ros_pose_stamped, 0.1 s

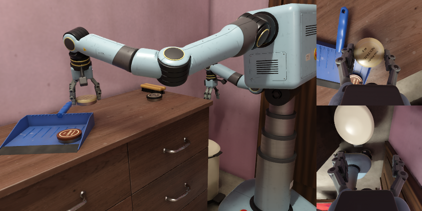R 500 -241 655, -8 0 -100, 0 -100 0, 104. L 465 663 892, 29 -19 -94, -53 -85 1, 72. Camera -375 1133 1150, 67 -68 -30, -72 -70 -4
right_pose: {position: {x: 0.5005, y: -0.2408, z: 0.6547}, orientation: {x: -0.999, y: 0.000, z: 0.042, w: 0.000}}
right_gripper: {position: 0.1040}
left_pose: {position: {x: 0.4648, y: 0.6628, z: 0.8921}, orientation: {x: 0.946, y: -0.271, z: 0.169, w: 0.051}}
left_gripper: {position: 0.0724}

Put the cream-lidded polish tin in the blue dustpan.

right_pose: {position: {x: 0.5005, y: -0.2409, z: 0.6548}, orientation: {x: -0.999, y: 0.000, z: 0.043, w: 0.000}}
left_pose: {position: {x: 0.4555, y: 0.7207, z: 0.8895}, orientation: {x: 0.957, y: -0.233, z: 0.167, w: 0.043}}
left_gripper: {position: 0.0611}
